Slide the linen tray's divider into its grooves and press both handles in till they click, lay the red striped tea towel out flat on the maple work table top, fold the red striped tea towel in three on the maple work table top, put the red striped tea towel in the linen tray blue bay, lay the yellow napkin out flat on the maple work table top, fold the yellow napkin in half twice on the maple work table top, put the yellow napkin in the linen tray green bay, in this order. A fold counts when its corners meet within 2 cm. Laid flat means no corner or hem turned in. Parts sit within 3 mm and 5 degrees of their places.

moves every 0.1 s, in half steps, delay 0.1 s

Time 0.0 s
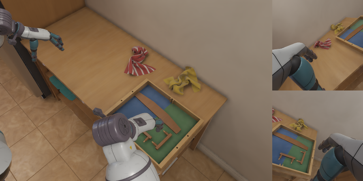C554 R507694338500600500581500558119t521487652i530630654m506630655e521708238 L389693448500600500419500442119t521514652i530370654m506370654e275706430

hold
B502498502
B508493506
B517486512
B526479517
B533472522
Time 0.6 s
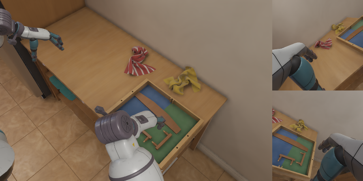C554 R510693341500600500580500560119t521487652i530630654m506630655e525708240 L390693448501600500420500440119t521514652i530370654m506370654e277706429

B538468526
B541465529
B543465529
B542465529
B539468527
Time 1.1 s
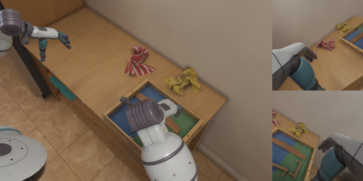C554 R529694355500600500574500567119t521487652i530630654m506630655e552708254 L400693450500600500426500433119t521514652i530370654m506370654e287706420

B535471525
B529476520
B521482515
B512489509
hold
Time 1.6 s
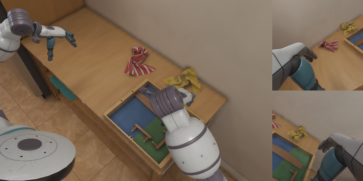C554 R543694367500600500569500572119t521487652i530630654m506630655e574708269 L407693452500600500431500427119t521514652i530370654m506370654e297706414

hold
hold
hold
hold
hold
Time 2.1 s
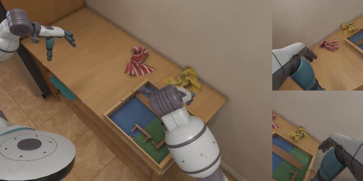C554 R542694367500600500569500573119t521487652i530630654m506630655e575708270 L406693452500600500431500427119t521514652i530370654m506370654e298706413

hold
hold
R499500498502496499500t500501500i500499500m500499500e501496487 L511506496t500499500i500501500m500501500
R501500497504492500500t500504501i500496501m500496500e504494473 L527512493t500496501i500504501m500504500
R501500493509486501500t500507501i500493501m500492500 L550520486t500493501i500507501m500508500
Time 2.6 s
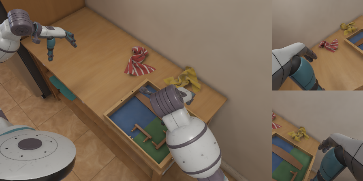C554 R542694367500600501567499574119t521487652i530629654m506630654e575707270 L407694452500600500431500427119t521513652i530371654m506370654e298705413

R500500489512480502500t500509501i500491501m500490500 L568526481500502500500t500491501i500509501m500510500
R499498487515476500500t500511500i500490500m500489500 L580532479t500489500i500510500m500511500
R499500487515476500500t500511500i500490500m500489500 L581536476t500489500i500510500m500511500
R499500487516476502500t500511500i500490500m500489500 L583540475t500489500i500510500m500511500
R497502488516474502500t500511500i500489500m500489500 L584538477501502497500t500496500i500502500m500502500
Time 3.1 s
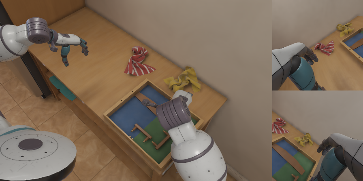C554 R542694365499599511553491584092t522502653i530614655m506614654e576711260 L425701447499600500431499428091t522498653i530386655m506386654e299686412

R497502488516474502500t500511500i500489500m500489500 L586538478t500486500i500508500m500505500
R500502489515474500500t500512500i500490500m500489500 L586536478t500497500i500501500m500502500
R500502489516474502500t500511500i500490500m500489500 L585536477i500503500m500504500
R500502489516474502500t500499500i500499500m500499500 L585536475
R500500489516474502500t500506499i500495499m500498499 L583534475499502498500
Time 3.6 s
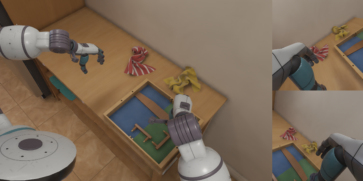C554 R541694362494597525531478593058t522519653i530597655m506597655e575722246 L448711441499600500430499428078t522490653i530392655m506392654e315655412

R502500488515474500500t500499500i500498500m500498500 L584534477e579442520
R500502489516476502500t500504500i500495500m500495500 L584534479500502496500i500501500
R501502491514476503500t500503500m500496500 L586536478500502496500
R500502489514474503500t500511499i500493499e490528463 L588536478
R502502488515474500500t499500500i500499500m500499500 L590536477
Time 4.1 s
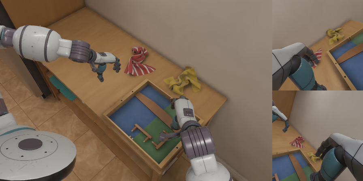C554 R541694360488593534513468594052t522521653i530594655m506594654e574728238 L467719435500600500429500430078t522491653i530393655m506392654e332643416

R504504488516474502500t500500501i500499500 L590536477499502498500
R502504488516474502500i500503500 L588536478
R501502491516474502500 L586536478502502499500e598496523
R501500491515474500500i500501500 L586536478e588534542
R501500491513474501500 L584538477501502497500e583554551
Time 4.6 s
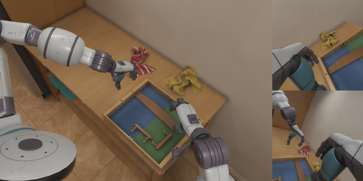C554 R541694358479588543492455589050t521523654i530593654m506594654e571736231 L489728429499600500428499431078t522491653i530393655m506392654e358635420

R499502492514474503500 L582538480e580558548
R499502492514474503500t500500499 L584536479499502498500e584556542
R500504489516474502500 L584538479e582572545
R503500490515474500500 L584536477e582572538
R501504493513474501500 L580540479501502497500e578574533
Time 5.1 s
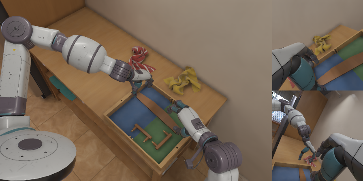C554 R540694355467581548471443577050t521523653i530593654m506594654e567747233 L512738423499600500427499431078t522491653i530393655m506392654e384653433

R500502494513474501500 L572540482e572566523
R499502492513474501500 L561544484e560568521
R499504492513474501500 L539554489
R500500494515474500500 L520560496e529544512
R500502494513476501500 L506564500
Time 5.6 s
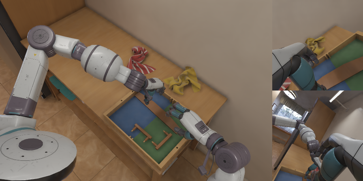C554 R540694353457575550457435563050t521523653i530593654m506594654e566754239 L525749420500600500427500432078t522491653i530393655m506392654e397665437

R499502492513478501500 L500562500e508550514
R500502494509482501500 L499550498e504556516
R500502496506486500500 L499536498
L502514499e500524506
hold
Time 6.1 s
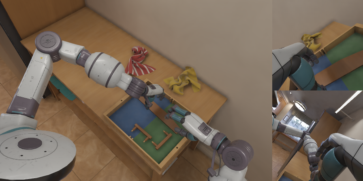C554 R540694352449571549449429548050t521523653i530593654m506594654e563760247 L525762420500600500427500432078t522491653i530393655m506392654e400677440

hold
hold
hold
L500506500t500497500i500502500m500504500
L500512500t500496500i500504500
L501522502t500499500i500499500m500501500
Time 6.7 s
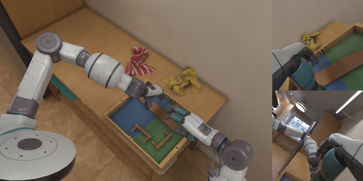C554 R539694352449571549449429549050t521523653i530593654m506594654e563760247 L525762420501600500427501432077t522491653i530393655m506393654e400678440

L501528502498500501500t500493500i500504500m500502500
L501534502t500499500i500501500m500501500
L501532502t500496500
L501526502t500502500
L501520502
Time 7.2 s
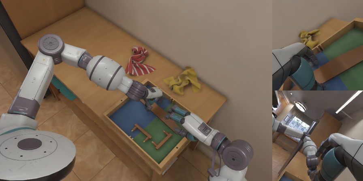C554 R539694352449571549449429549050t521523653i530593654m506594654e563760247 L525769420500600499427500432069t522486653i530397655m506396655e401681441

hold
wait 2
L500504500t500498500i500501500m500502500
Lm500501500
Lt500493500i500504500m500502500
Lt500487499i500508499m500504499
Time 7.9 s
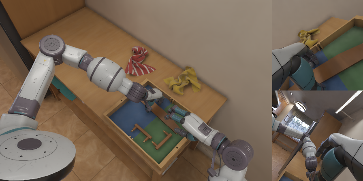C554 R539694352449571549449429549050t521523653i530593654m506594654e563760247 L526771420500600500427500432069t522486653i530397655m506397654e401682441

Lt500486499i500509499m500505499
L500504500t500491499
Lt500499500i500501500m500501500
L500504500t500498500i500502500m500503500
Lt500499500
Lt500500501
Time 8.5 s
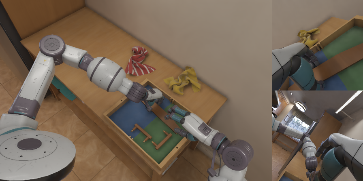C554 R539694352449571549449429549050t521523653i530593654m506594654e563760247 L526771420500600500427500432052t521476653i530404654m506404654e402682441

Lt500501500
Li500501500m500501501
Lt500497499i500504500m500502500
Li500503500
Lt500495500i500504500m500502500
hold
Lm500502500
Lm500503500
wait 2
L499502498
L501498497
L501494497
L503488497
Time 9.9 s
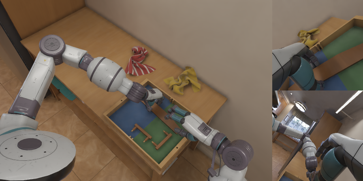C554 R539694352449571549449429549050t521523653i530593654m506594654e563760247 L526771420500600500427500432050t521476653i530405654m506405655e402682441

L503482497t501495500i500504500m500503500
L504476499t500496500i500503500m500503500
L502468499t500496500i500504500m500503500e497486497
L502462499t500501500i501500500m500501500
L501460497t500501500i501500500
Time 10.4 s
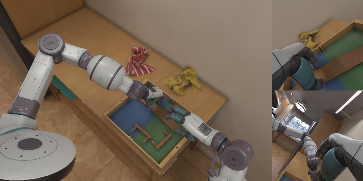C554 R539694352449571549449429549050t521523653i530593654m506594654e563760247 L526765419500600500427500432039t522470653i529411654m506410654e401678440

L503456497t500503500i500501500m500502500
L502466495i500501500e497486497
L501476497t500501500
L501490502
L501496502
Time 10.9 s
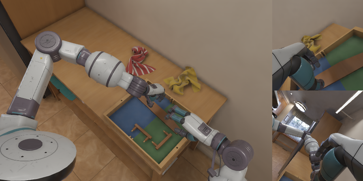C554 R539694352449571549449429549050t521523653i530593654m506594654e564760247 L527757418500600500427500432040t522472653i530412654m506411654e401675439

hold
hold
L500506500t500504500i500496500m500496500
L499514503502500499500t500508500i500492500m500492500
L497524503504500499500t500511500i500489500m500489500
L497530503503500497500t500511500i500490500m500490500
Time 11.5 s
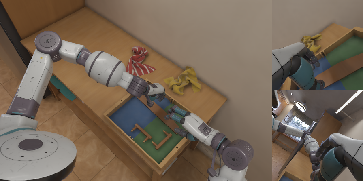C554 R539694352449571549449429549050t521523653i530593654m506594654e564760247 L527758419500600500427501432051t521477653i530406654m506406654e401676440

L494534502503500497500
L494534502503500497500
L494534502503500497500e496524506
Re500496496 L497532503
L499530503e500522506
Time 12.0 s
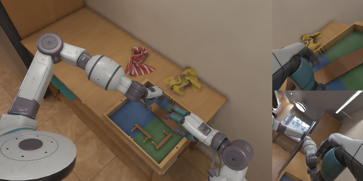C554 R539694352449571549449429549050t521523653i530593654m506594654e564760247 L525767420503600503427504432068t521486653i530398654m506398654e400681441

Re496492495 L503520501
L497526499e503518503
L497524499
hold
R501502502 L500512500
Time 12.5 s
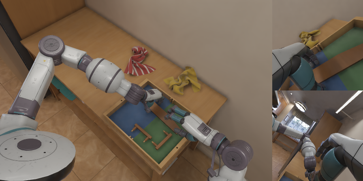C554 R539694352449571549449429549050t521523653i530593654m506594654e563759246 L526771420503600503427504432069t521487653i530398654m506398654e401683441

Lt500499501
hold
hold
Lt500495500i500504500m500503500
Lt501492500i500507500m500507500
Lt501489500i500510500m500510500
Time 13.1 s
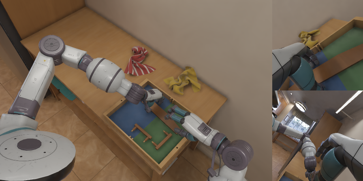C554 R539694352449571549449429549050t521523653i530593654m506594654e563759246 L526771420502600502427503432066t521486653i530400654m506399654e401683441

Lt501488500i500510500m500511500
Lt501488500i500504500m500505500
Lt501488500i500504500m500504500
Lt501497499i500501500m500501500
Lt501493499i500504500m500502500
hold
Lt501492500m500502500
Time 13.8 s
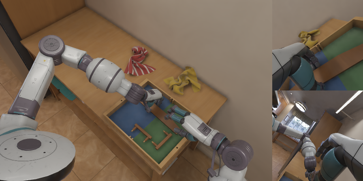C554 R539694352449571549449429549050t521523653i530593654m506594654e563759246 L525771420502600502427503432052t521483653i530411654m506411654e401683441

Lt501491500
Li500502500
Li500503499m500502499
Lt501490499
L501510502
L501508502m500502500
L501504502
L501500502
L501496502
L501492502
L500490500
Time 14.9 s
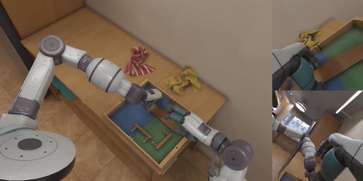C554 R539694352449571549449429549050t521523653i530593654m506594654e563759246 L526770420503600503427504432047t521480653i530413654m506412654e401682441

L501490497i500503500m500503499
L501488497t500496500m500501500
L504484499t500496500
L504482499t500499501i500495501m500497501
L504482499i500495501
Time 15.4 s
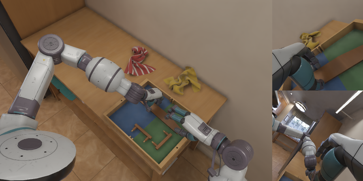C554 R539694352449571549449429549050t521523653i530593654m506594654e563759246 L526767419503600503427504432036t522472653i530417654m506415654e401681441

L502486499
L500490500
L500496500
hold
hold
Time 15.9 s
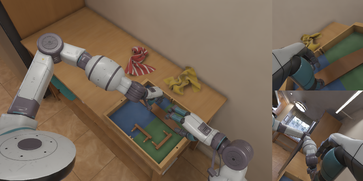C554 R539694352449571549449429549050t521523653i530593654m506594654e563759246 L526764419503600503427504432040t522472653i530412655m506412655e401679440

Rt500499501i500502501m500499500
Rt500491502i498511502m500489496
Rt500479502i496519502m501470475
Rt500470499i493529498m502463451
Rt501476498i494526496m502473450
Rt500482497m501490469
Rm501499485
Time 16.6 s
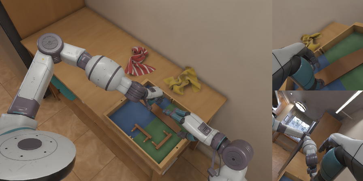C554 R539694352449571549449429549077t522492653i523626654m508554603e563759246 L526764419503600503427504432040t522472653i530412655m506412655e401679440

Rm501501493
hold
Rm500500498
R500500500498502501500t500507502i499491502 Lt500501500i500498500m500498500
R501504504496506501500t500511502i499488502 Lt500505500i500495500m500495500
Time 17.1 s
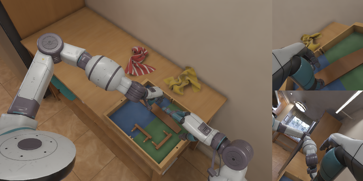C554 R539694352449571549449429549086t521486652i522629653m509555593e563759246 L526764419503600503427504432040t522472653i530412655m506412655e401679440

R505512507494510500500t500513501i499486501 Lt500508500i500492500m500491500
R508520510491518499500t500512500i500488500 L498500501499500498500t500511500i500490500m500489500
R511526511487526499500t500509499i500489500 Lt500512500i500489500m500489500
R512530513485530500500t500509500i500489498 Lt500512500i500489500m500489500
R514532514483532500500t500509499i501489492 L500498500
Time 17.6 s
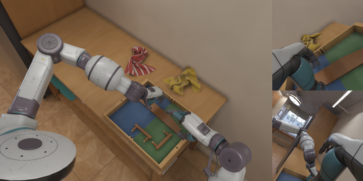C554 R541699354456575550457434561057t522504653i521609655m508554593e564757238 L526764419504600503427505432066t521485654i530399655m506399655e400679441

R517532515483532500500t500510496i502490487 L500498500497500499500
R515532516483532500500t501511488i503491483
R515532516483532500500t502511483i501497492 L498500501
R515534516483534500500t502509486i500499497 L498500501499500498500
R516532517485534500500t500506500i501493496m500500498
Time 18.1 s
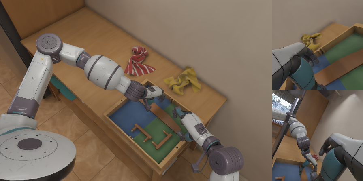C554 R545706358467581548474444578034t523520643i524594637m508554593e564753229 L526764419505600501427504432077t521491654i530394655m506393655e399679441

R514532518485532500500t500499500i501498497m500500499
R514532518482532499500t500500499i500499500 L500500500497500499500
R514532520482532499500t501499495i500503500m500500501
R512534519482532499500
R512536519483532500500t500500497
